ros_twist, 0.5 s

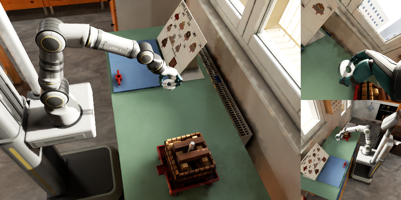R 526 -16 235, 0 0 -100, 99 -13 0, 51, tips 13 7 105, 18 71 105, 3 71 105. Base. Camera 289 -677 987, 14 61 -78, 98 -22 1

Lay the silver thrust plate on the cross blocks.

twist: {linear: {x: -0.004, y: -0.151, z: 0.039}, angular: {x: 0.00, y: 0.00, z: -0.04}}
gripper: {position: 0.036}
thumb: {thumb_x: 0.000, thumb_y: 0.000, thumb_z: 0.000}
index: {index_x: 0.000, index_y: 0.000, index_z: 0.000}
middle: {middle_x: 0.000, middle_y: 0.000, middle_z: 0.000}
cmd_vel: {linear: {x: 0.000, y: 0.000}, angular: {z: 0.000}}
